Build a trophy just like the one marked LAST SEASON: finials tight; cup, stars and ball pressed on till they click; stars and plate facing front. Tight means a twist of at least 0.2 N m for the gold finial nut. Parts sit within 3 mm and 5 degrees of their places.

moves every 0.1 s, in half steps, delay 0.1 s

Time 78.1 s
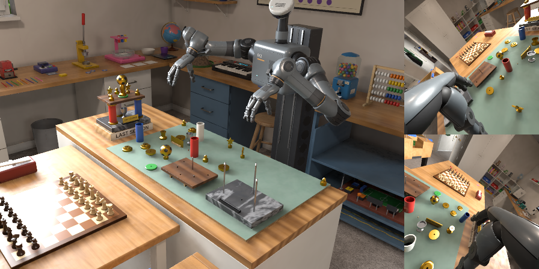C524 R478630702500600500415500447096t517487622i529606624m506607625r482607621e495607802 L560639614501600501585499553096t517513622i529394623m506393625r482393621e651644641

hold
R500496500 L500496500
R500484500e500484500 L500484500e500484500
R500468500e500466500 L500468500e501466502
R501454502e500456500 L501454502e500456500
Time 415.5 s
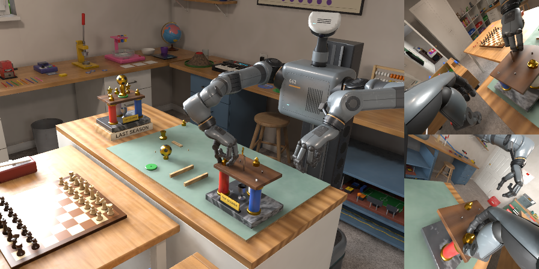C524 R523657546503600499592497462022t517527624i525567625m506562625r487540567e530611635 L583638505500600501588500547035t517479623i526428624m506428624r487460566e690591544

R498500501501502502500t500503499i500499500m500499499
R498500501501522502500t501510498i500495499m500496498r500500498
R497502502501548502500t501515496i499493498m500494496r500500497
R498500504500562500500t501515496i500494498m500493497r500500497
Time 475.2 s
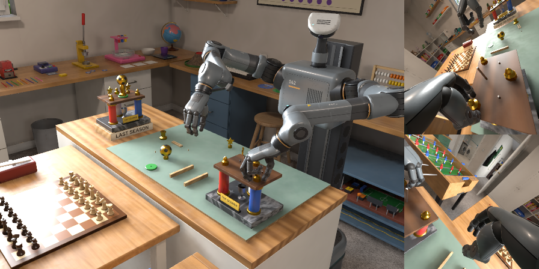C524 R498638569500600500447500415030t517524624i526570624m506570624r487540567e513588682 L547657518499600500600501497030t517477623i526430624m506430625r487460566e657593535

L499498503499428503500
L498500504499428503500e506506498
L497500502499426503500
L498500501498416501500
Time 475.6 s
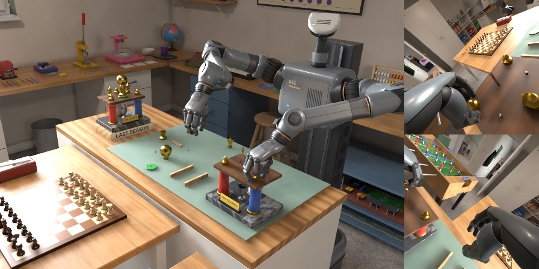C524 R498638569500600500447500415030t517524624i526570624m506570624r487540567e513588682 L547657519499600499590502544030t517477623i526430624m506430625r487460566e659592536

L498498501500404500500
L497498499500398500500
L497498499498398501500
L500500500499398498500e407498516
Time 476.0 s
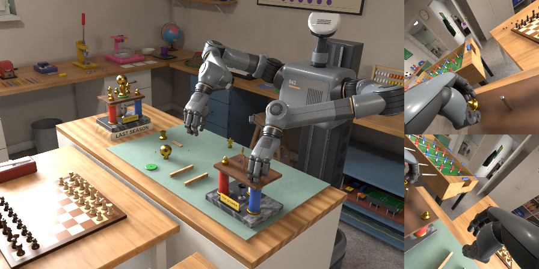C524 R498638569500600500447500415030t517524624i526570624m506570624r487540567e513588682 L547657518499600499538501593030t517477623i526430624m506430625r487460566e650594535

L501500502501396497500i500501500m500502500e400492526
L499498503499396498500t500497500i500504500m500505500
L499498503499400498500m500505500e405512534
L501500502501432497500t500497501i500504500m500505500
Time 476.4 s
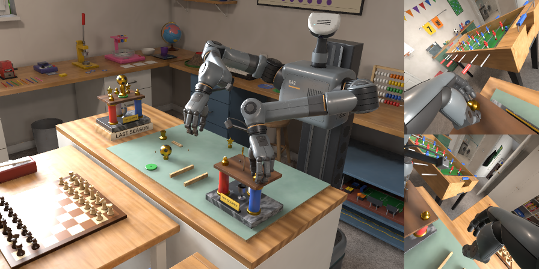C524 R498638569500600500447500415030t517524624i526570624m506570624r487540567e513588682 L547657518500600498461502592026t517475623i525432624m506433625r487460566e630594540

L501500502501474497500t500497501i500504500m500505500
Lt500496500i500504500m500501500
L501500502500502500500t500501500i500505500m500499500
L500500500500534500500t500496499i500501500m500502499
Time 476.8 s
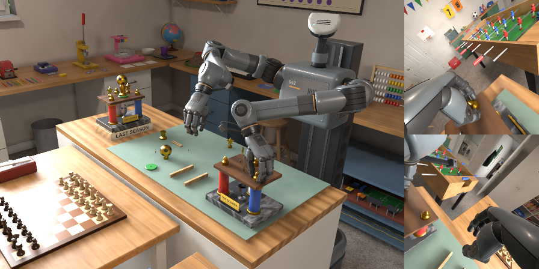C524 R498638569500600500447500415030t517524624i526570624m506570624r487540567e513588682 L547657519502600498443502582021t517474624i525436625m506436625r487460566e622595543

L500502500500576500500t500489498i500503499m500506498r500500498
L503500501500598500500t501484496i500506498m500508497r500500497e587480471
L503500501500604500500t501484496i499507498m500509497r500500497
L502500499500604500500t500482495r500500497
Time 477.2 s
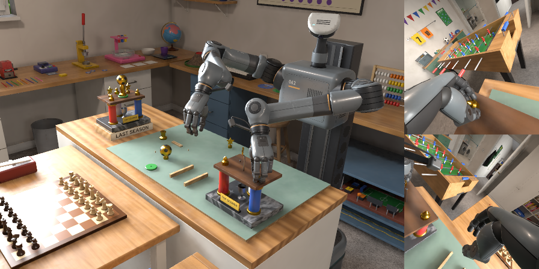C524 R498638569500600500447500415030t517524624i526570624m506570624r487540567e513588682 L547657519500600498497502600018t518471624i525437625m506437625r487460564e634593539

L502500499500604500500t500482494i499507497m500509496r500500497e594496486
L502500499500604500500r500500497
L502500496501602502500r500500497
L502498496501594502500
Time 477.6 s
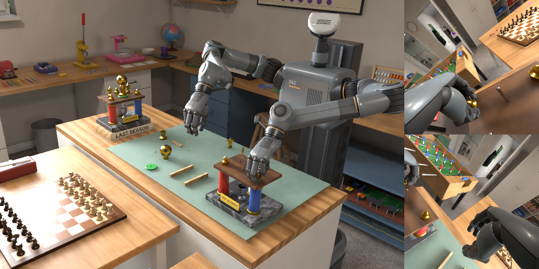C524 R498638569500600500447500415030t517524624i526570624m506570624r487540567e513588682 L547657519499600498569502573017t518471623i525438624m506437624r487460560e653592535

L501498494501584502500r500499497
L499498496501576502500
L499498496500572500500
L498498494500572500500t499483495m500509497r500499499
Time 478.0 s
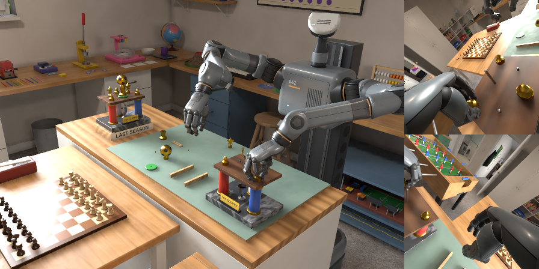C524 R498638569500600500447500415030t517524624i526570624m506570624r487540567e513588682 L547657519498600500598502518017t518471623i525438624m506437624r487459557e660593535

L497498495501574502500e476550489
L497498495501582502500e461576488
L497498495501592502500
L497498495501598502500
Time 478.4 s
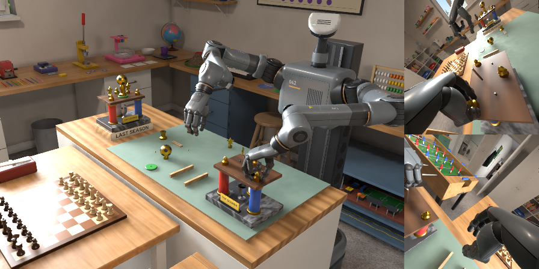C524 R498637569500600500447500415030t517524624i526570624m506570624r487540567e513588682 L548657519498600501591502459017t518471623i525438624m506438624r487458557e655602534

L495498496500600500500
L495500496502598499500e369508534
L495500496502592499500t498484495m500508496r500499500
L494498499500564500500t499493498i500503499m500504498
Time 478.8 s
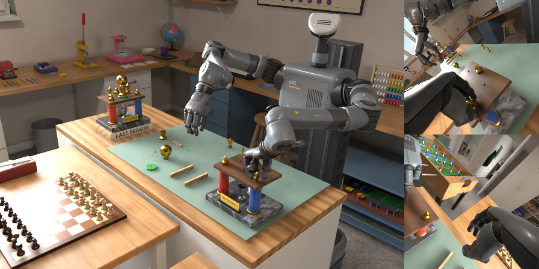C524 R498637569500600500447500415030t517524624i526570624m506570624r487540567e513588682 L548657519499600503540503408017t519470623i525437624m506437625r487458557e633609537

L496498501500526500500t500501500i500501500m500501500r500501500
L496498501500506500500t500502500i500499500m500499500r500501500
R500500500 L496498501t499502500i500499500m500499500
Lt499502500i500499500m500498500
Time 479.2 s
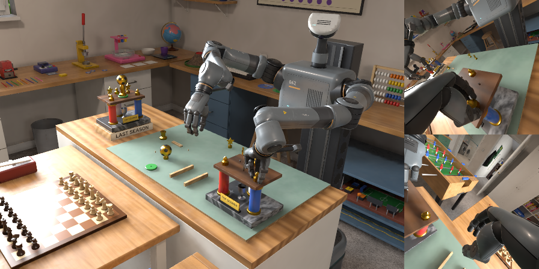C524 R498637569500600500447500415030t517524624i526570624m506570624r487540567e513588682 L548657519499600503520504402021t519473623i525435624m506436625r487458557e620608543

L498500501t500504500i500497500m500496500
R500500500 Lt500504500
hold
Lt499500500m500498500r500501504
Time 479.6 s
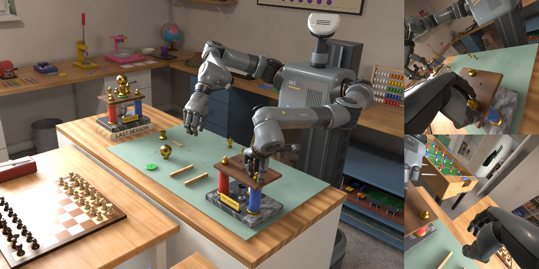C524 R498638569500600500447500415030t517524624i526570624m506570624r487540567e513589682 L547657519499600503520503402028t519477624i525432624m506432625r487458557e619608543

Li500499500m500498500r500501505
Lt499499500r500500507
Lt499500500i500499500r500500506
Lr500501504
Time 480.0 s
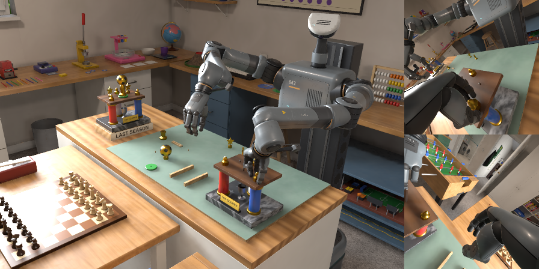C524 R498638569500600500447500415030t517524624i526570624m506570624r487540567e513589682 L547657519499600503520504402030t518476624i526431624m506430625r487459563e620608543

Lr500501502
Lr500500501
L500498500500470500500r500500501e547490476
L500500500500430500500
L504500499500408500500e630482457
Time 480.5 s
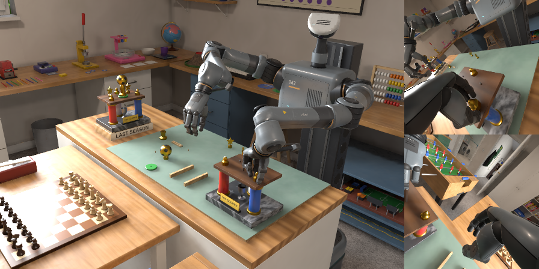C524 R497638569500600500447500415030t517524624i526570624m506570624r487540567e513588682 L547657519499600502536503407030t517477624i526430624m506430625r487460566e630607538

L504498499501400502500
R500498500 L501498502501400502500
L501500504501406502500
L499500503499412503500e567458503
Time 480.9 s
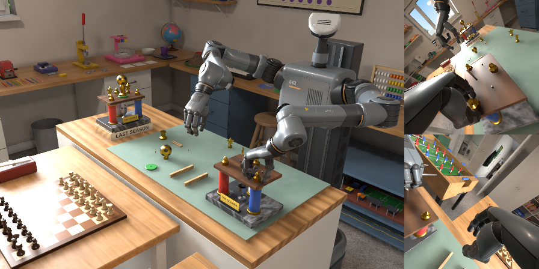C524 R498638569500600500447500415030t517524624i526570624m506570624r487540567e513588682 L547657518499600501590501456030t517477624i526430624m506430625r487460567e653601534

L501500502499420503500
L501498502499426503500
L499498503501428502500
L498500504501426502500e511512498
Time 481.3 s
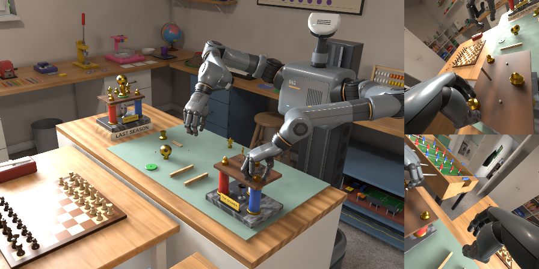C524 R498638569500600500447500415030t517524624i526570624m506570624r487540567e513588682 L548657518499600500600501508030t517477624i526430624m506430625r487460567e659595535

L498500501499424503500
L500500500498416501500
L498500501500404500500t500498500i500501500m500502500
L498500501498398501500t500495500i500504500m500506500
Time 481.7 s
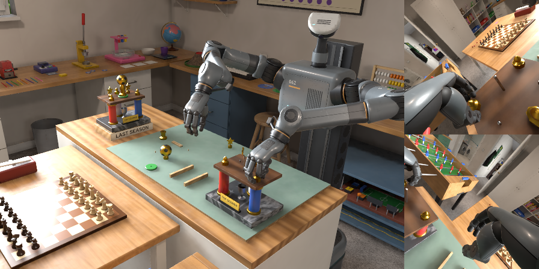C524 R498638569500600500447500415030t517524624i526570624m506570624r487540567e513588682 L548657518499600499578501562030t517477624i526430624m506430625r487460567e658597534

L497498499497402499500e422500506
L498498501499434498500t500499500i500504500m500506500
L500500500499474498500t500501500i500504500m500506500
Li500504500m500503500
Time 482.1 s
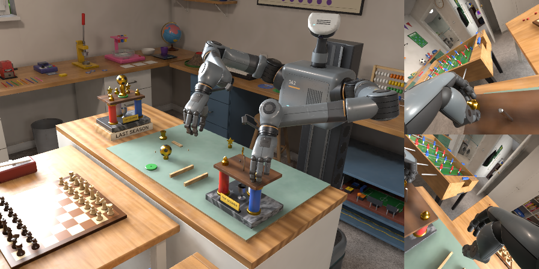C524 R498638569500600500447500415030t517524624i526570624m506570624r487540567e513588682 L547657519499600498524502597023t517474624i525434624m506436625r487460567e645598535

L502500499500502500500i500504500m500500499
L501500502500534500500
L499502503500576500500t501492498i500502499m500505498r500500499
L501500502500598500500t501486497i500505498m500508498r500500497
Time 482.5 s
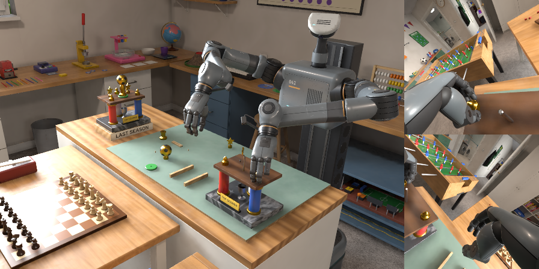C524 R498638569500600500447500415030t517524624i526570624m506570624r487540567e513588682 L547657518499600498531502595022t517476624i525438625m506437625r487460567e646598535

L503498501500602500500t501481495i499508497m500510497e565492500
L502498499500594500500m500510496r500500497
L502498499501584502500i499509497r500500497
L501498497501580502500r500500497
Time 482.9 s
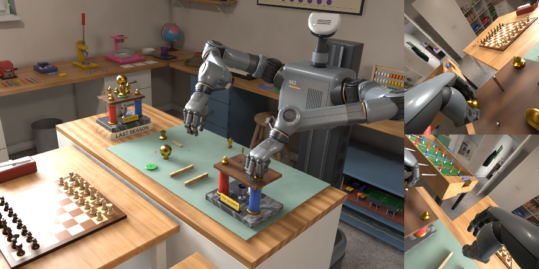C524 R498637569500600500447500415030t517524624i526570624m506570624r487540567e513588682 L547657519499600499587502550018t518473623i525438624m506439625r487460564e659597534

L502498496500578500500r500500497
L501498497500576500500
L499498496500580500500r500499497e468554492
L499498496501590502500
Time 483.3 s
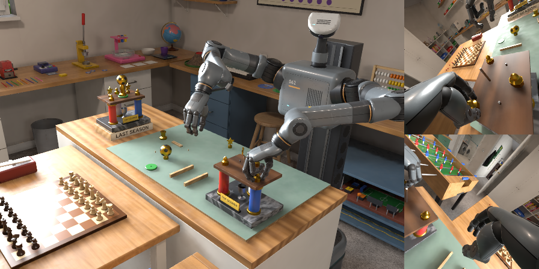C524 R498638569500600500447500415030t517524624i526570624m506570624r487540567e513588682 L547657519499600500599501486017t518473623i525438624m506439624r487460560e656603534

L499498496501598502500
L499498496500602500500t499483495r500499499
L498498497500600500500
Re500502500 L498498497502594499500e372498539
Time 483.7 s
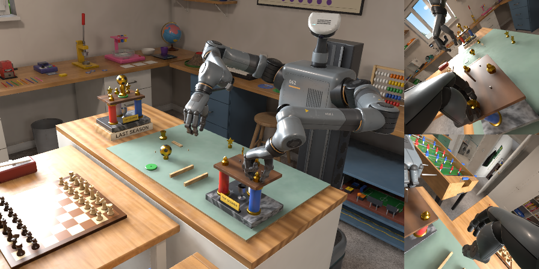C524 R498637569500600500447500415030t517524624i526570624m506570624r487540567e513588682 L547657519498600502570502429017t519472623i525438624m506439624r487458558e643609534

L498498497500582500500t498488497i500506498m500507497
L498498497500548500500t500497499i500502499m500502499
L499498498500516500500t500501500i500500499m500500499
Lt500502500i500499500m500499500
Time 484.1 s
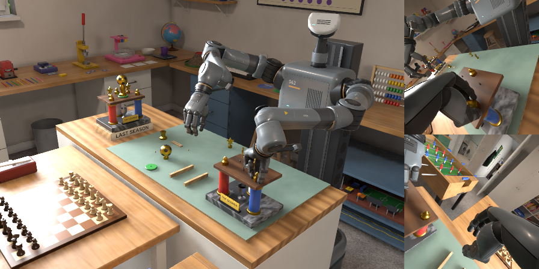C524 R498638569500600500447500415030t517524624i526570624m506570624r487540567e513588682 L548657519499600504522504403018t519472623i525437624m506438625r487458557e621609542

Lt499502500i500499500m500499500
Lt499503500i500499500m500498500
Lt499504500i500496500m500494500r500501502
Lt499502500i500495500m500493500r500501505
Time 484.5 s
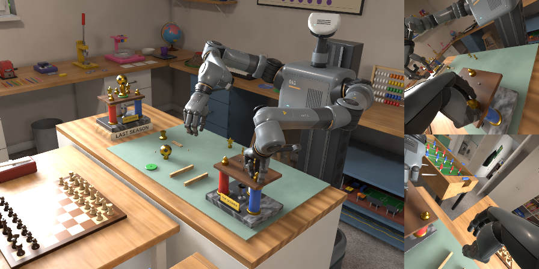C524 R498638569500600500447500415030t517524624i526570624m506570624r487540567e513588682 L547657519499600503521503402023t519475623i525434624m506436625r487458557e620609543

Lm500495500r500502506
Lr500501506
Lt499500500r500500504
Lr500500503
